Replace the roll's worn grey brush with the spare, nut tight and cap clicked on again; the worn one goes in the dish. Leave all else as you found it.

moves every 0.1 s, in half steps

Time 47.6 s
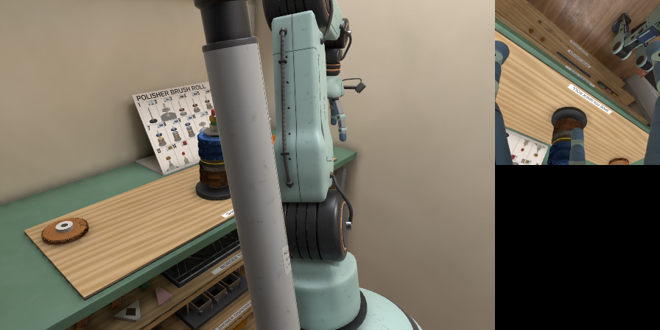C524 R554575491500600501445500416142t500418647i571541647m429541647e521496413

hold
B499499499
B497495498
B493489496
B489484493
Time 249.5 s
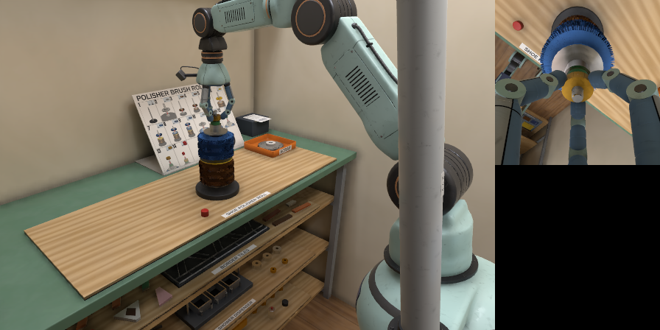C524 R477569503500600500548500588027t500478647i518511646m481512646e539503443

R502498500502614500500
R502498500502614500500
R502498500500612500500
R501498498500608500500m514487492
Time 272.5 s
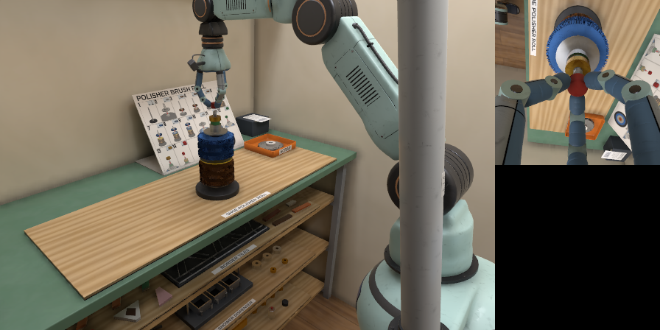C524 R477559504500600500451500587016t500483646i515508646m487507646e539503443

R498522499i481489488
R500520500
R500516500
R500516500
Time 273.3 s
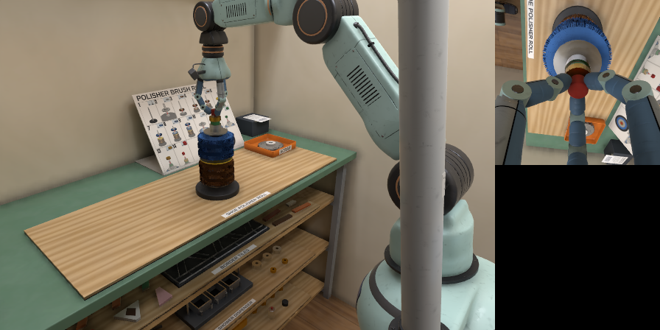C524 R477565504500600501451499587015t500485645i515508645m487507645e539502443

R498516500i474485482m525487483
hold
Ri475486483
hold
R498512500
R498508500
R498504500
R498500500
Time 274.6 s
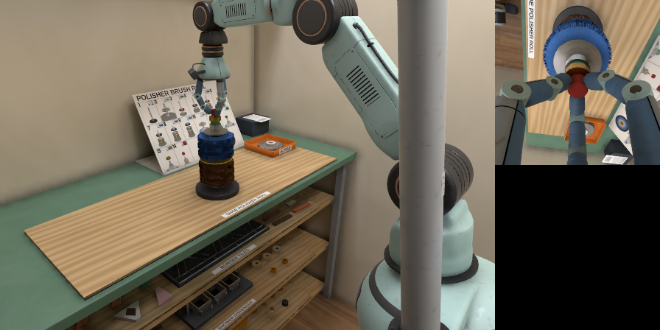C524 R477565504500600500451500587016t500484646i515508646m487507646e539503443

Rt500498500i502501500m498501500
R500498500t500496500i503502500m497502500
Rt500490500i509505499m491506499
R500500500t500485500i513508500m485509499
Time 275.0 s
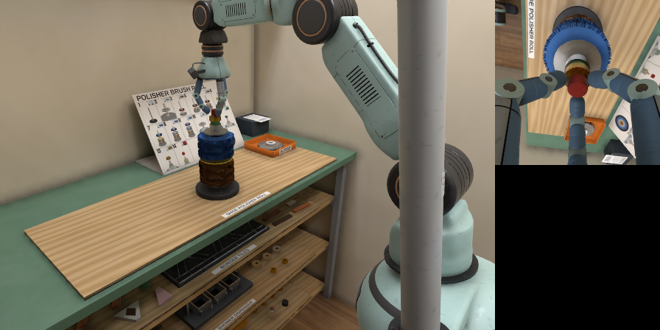C524 R477564504500600500451500587026t500478646i519510646m483510646e539502443

Rt500489501i510506501m488507501
Rm494504501
hold
hold
R500488500
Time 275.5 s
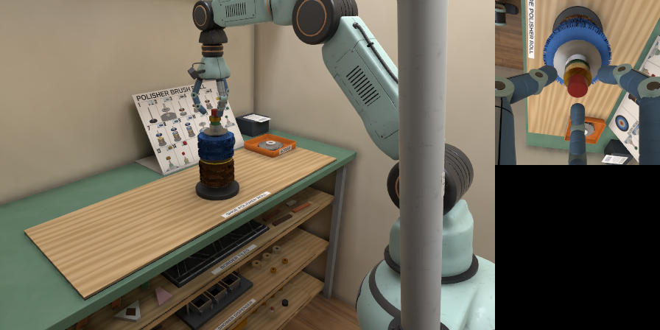C524 R477564504500600500451500587049t500467647i528516647m472517647e539502443

R500466500
R505442495
R515422484
R522422478
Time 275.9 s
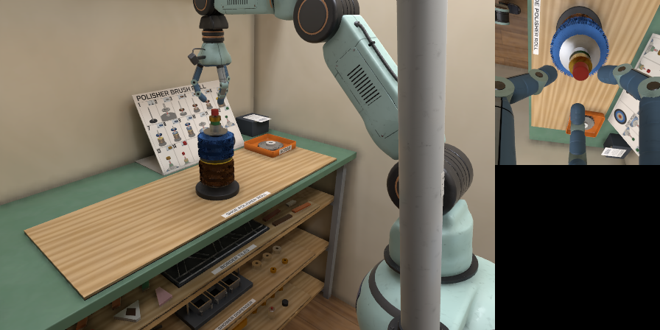C524 R478555503500600500451500587049t500467647i528516647m472517647e541501442

R525442475
R518468481
R508488490
hold
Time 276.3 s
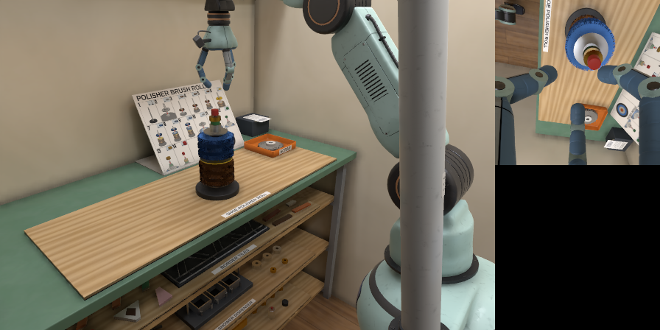C524 R482545498500600500451499587049t500467647i528516647m472517647e544497439

hold
hold
hold
hold
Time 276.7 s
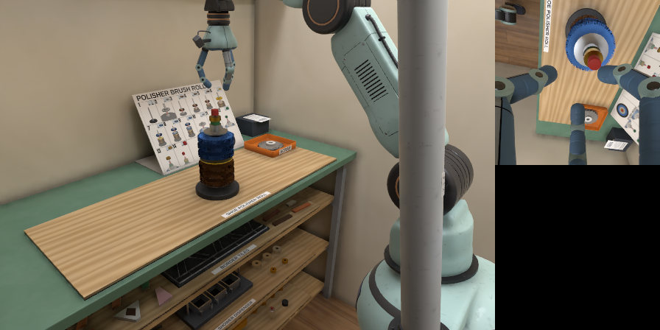C524 R482545498500600500451500587049t500467647i528516647m472517647e544497439

hold
hold
hold
hold
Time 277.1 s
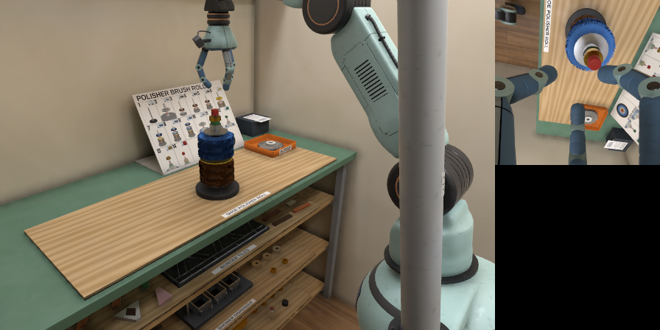C524 R482545498500600500451500587049t500467647i528516647m472517647e544497439

done
